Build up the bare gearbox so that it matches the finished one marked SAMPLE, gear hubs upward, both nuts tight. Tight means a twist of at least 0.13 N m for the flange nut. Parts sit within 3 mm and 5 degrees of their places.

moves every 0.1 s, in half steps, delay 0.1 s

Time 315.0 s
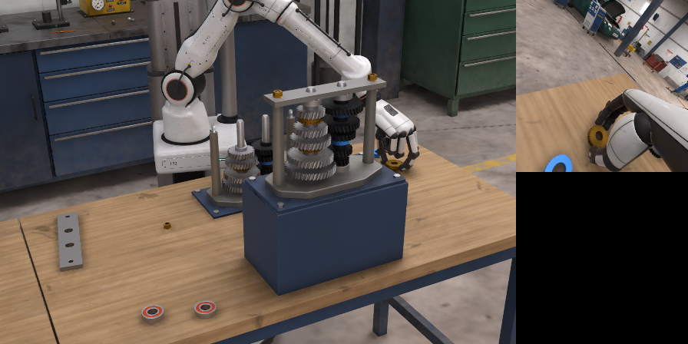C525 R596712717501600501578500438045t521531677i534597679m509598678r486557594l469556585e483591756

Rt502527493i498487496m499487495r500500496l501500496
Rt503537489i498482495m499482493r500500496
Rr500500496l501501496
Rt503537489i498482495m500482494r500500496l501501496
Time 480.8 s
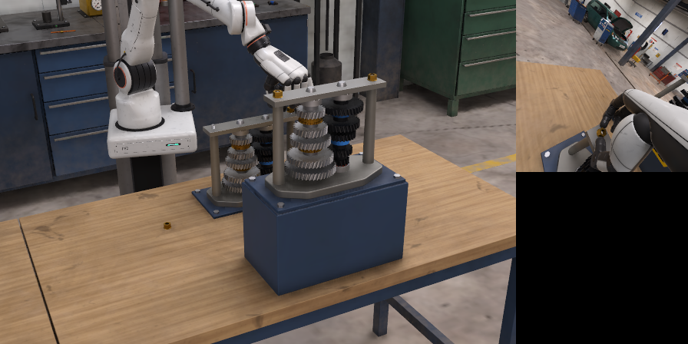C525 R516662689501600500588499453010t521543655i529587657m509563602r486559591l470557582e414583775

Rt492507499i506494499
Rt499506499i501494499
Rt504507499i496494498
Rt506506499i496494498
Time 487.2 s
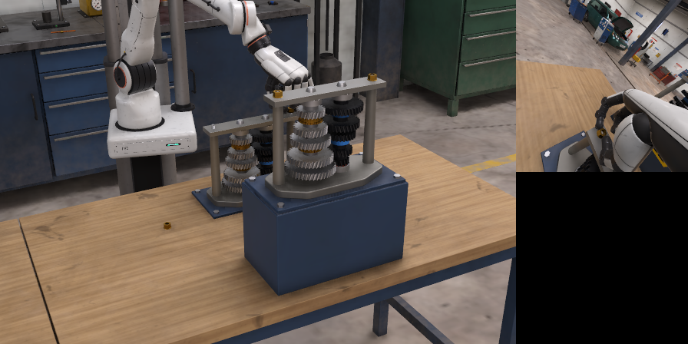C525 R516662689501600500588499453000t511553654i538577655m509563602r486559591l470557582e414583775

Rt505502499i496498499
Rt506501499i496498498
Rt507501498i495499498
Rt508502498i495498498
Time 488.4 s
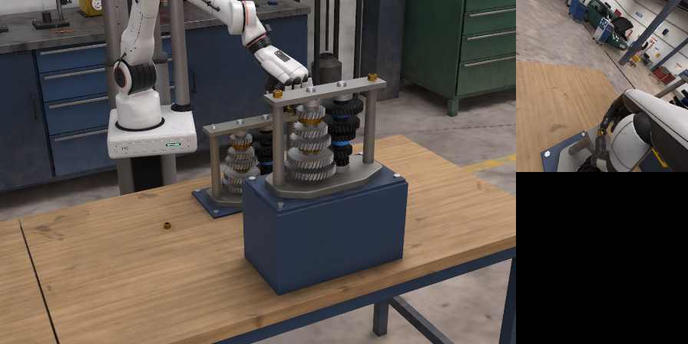C525 R516662689501600500588499453008t524545654i526585656m509563602r486559591l470557582e414583775

Rt487505500i512495500
Rt489506500i510494500
Rt495506500i504495500
Rt501506499i498494498
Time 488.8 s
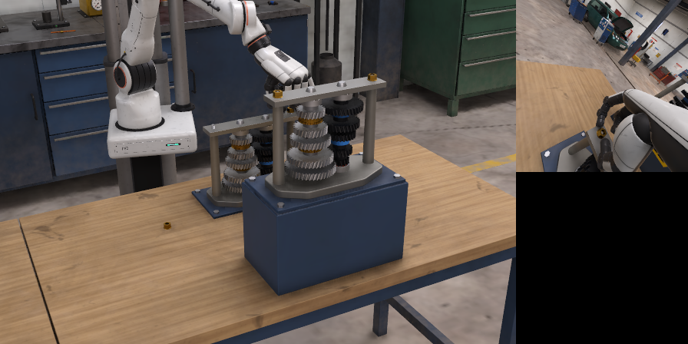C525 R516662689501600500588499453003t511548654i539582657m509563602r486559591l470557582e414583775

Rt505507499i495493498
Rt506505499
Ri497497499
Rt506503499i497498498
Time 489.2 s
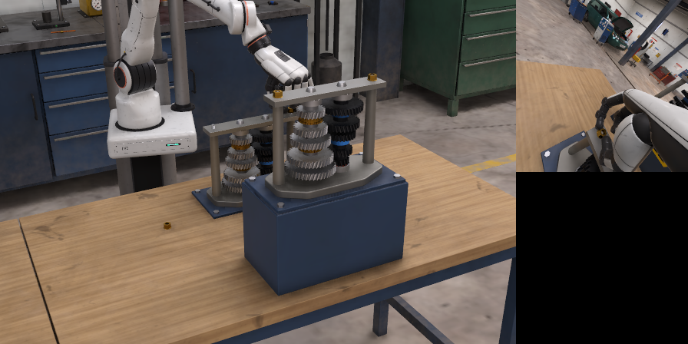C525 R516662689501600500588499453000t511553654i537577656m509563602r486559591l470557582e414583775

Rt506502499i496498498
Rt507502498i495498498
Rt508502498i495498498
Rt508502498i495497498
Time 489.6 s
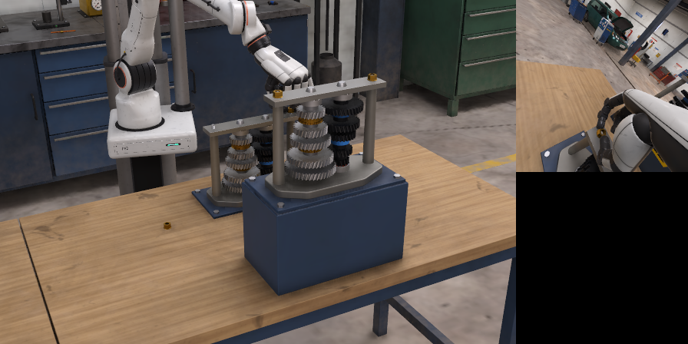C525 R516662689501600500588499453000t515551655i534580657m509563602r486559591l470557582e414583775

Rt508503498i495497498
Rt507504498
Rt504499499i497501499
Rt502497499i499503499
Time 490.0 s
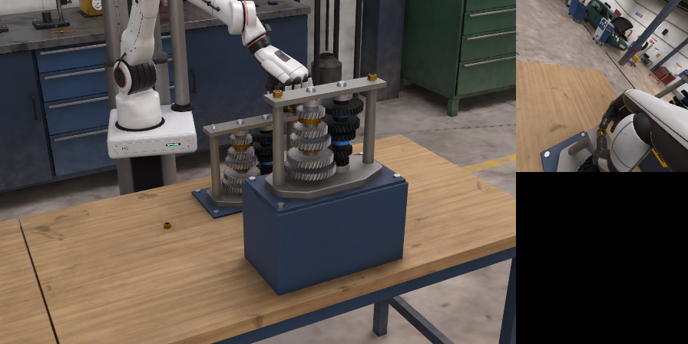C525 R516662689501600500588499453003t523548655i527582657m509563602r486559591l470557582e414583775

Rt501495500i500505500
Rt498496500i502504500
Rt493499500i507501500
Rt488504500i511497500
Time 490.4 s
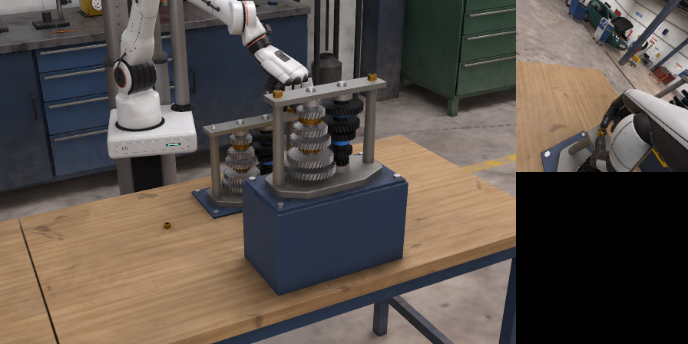C525 R516662689501600500588499453010t524544654i527587656m509563602r486559591l470557582e414583775

Rt487507500i511494500
Rt492507500i506494500
Rt499506499i501494499
Rt504506499i497494499
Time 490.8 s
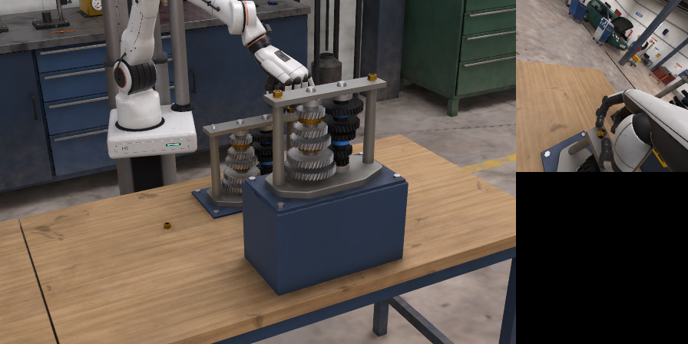C525 R516662689501600500588499453001t509550654i540581656m509563602r486559591l470557582e414583775

Rt505506499i495494499
Rt505504499
Rt505503499i497497498
Rt506502499i497498498
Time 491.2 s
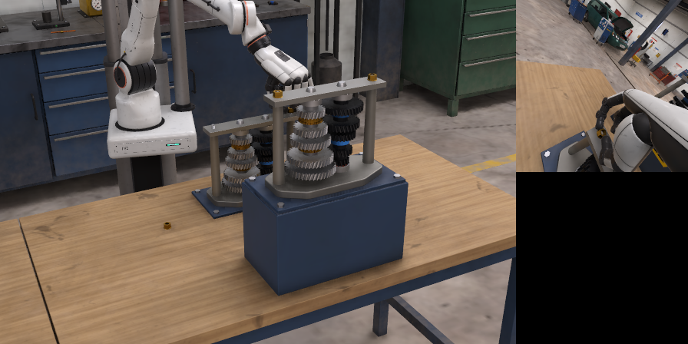C525 R516662689501600500588499453000t512553654i537578657m509563602r486559591l470557582e414583775

Rt507502499i496498498
Rt508502498i495498498
Rt508502498i494498498
Rt508503498i495497498
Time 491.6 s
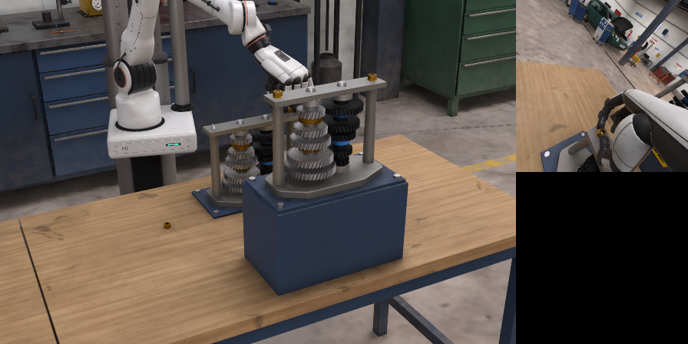C525 R516662689501600500588499453000t516550655i533580657m509563602r486559591l470557582e414583775

Rt507503498i496497498
Rt506504498
Rt503498499i498502499
Rt501495499i499505499
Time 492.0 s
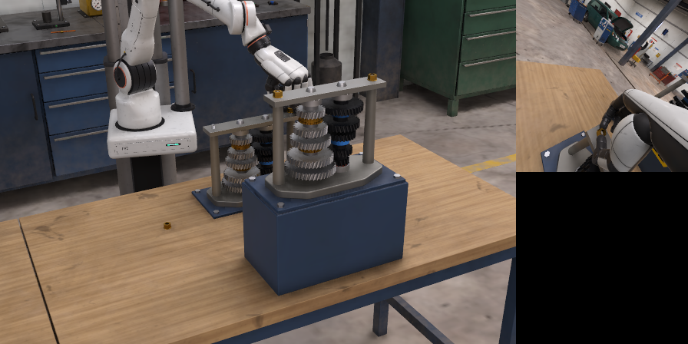C525 R516662689501600500588499453003t524548655i527582657m509563602r486559591l470557582e414583775

Rt499495500i500505500
Rt495498500i505502500
Rt489502500i510498500
Rt487505500i512495500
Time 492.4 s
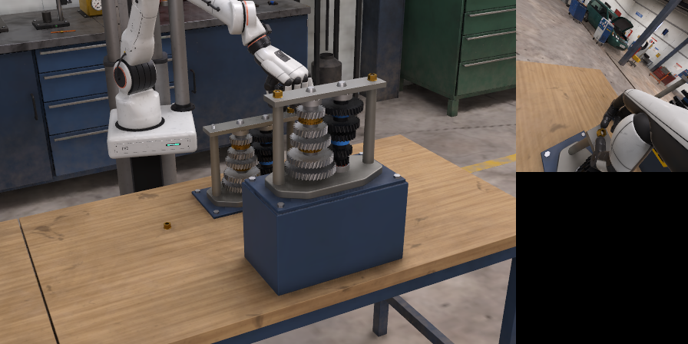C525 R516662689501600500588499453010t523544654i528587656m509563602r486559591l470557582e414583775

Rt490507500i508494500
Rt497506500i503494500
Rt502506500i498494499
Rt505507499i496493498
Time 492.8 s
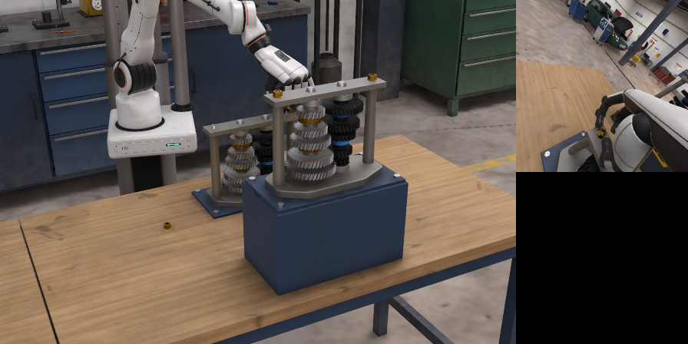C525 R516662689501600500588499453000t510551654i540580656m509563602r486559591l470557582e414583775

Rt505504499i496495498
Rt505503499i497497499
Rt505502499i496498498
Rt506502499i495498498
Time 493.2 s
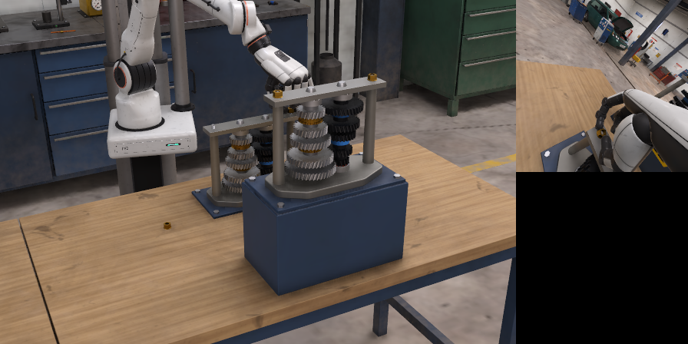C525 R516662689501600500588499453000t512553654i537577656m509563602r486559591l470557582e414583775

Rt507501498i495498498
Rt508502498i495498498
Rt508502498i495498498
Rt508503498i496497498
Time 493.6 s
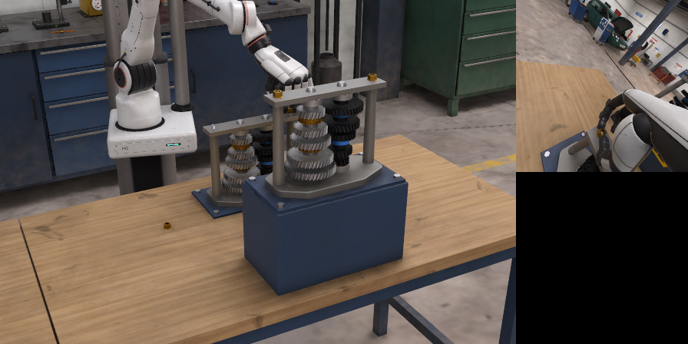C525 R516662689501600500588499453001t517550655i531580657m509563602r486559591l470557582e414583775

Rt507504498i497496498
Rt503499499i498501499
Rt502496499i499504499
Rt501495500i500505500
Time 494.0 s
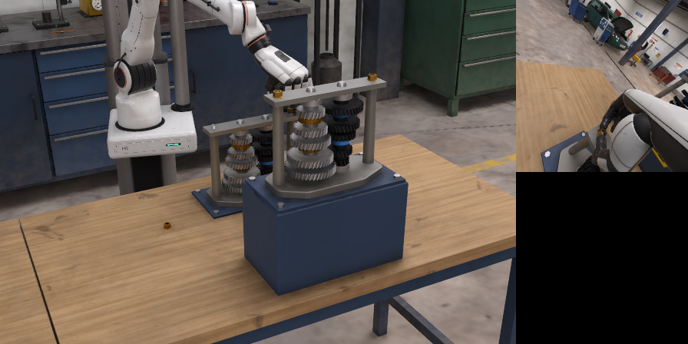C525 R516662689501600500588499453003t524548654i526582657m509563602r486559591l470557582e414583775

Rt497497500i503503500
Rt491500500i508500500
Rt487504500i511496500
Rt488506500i510494500
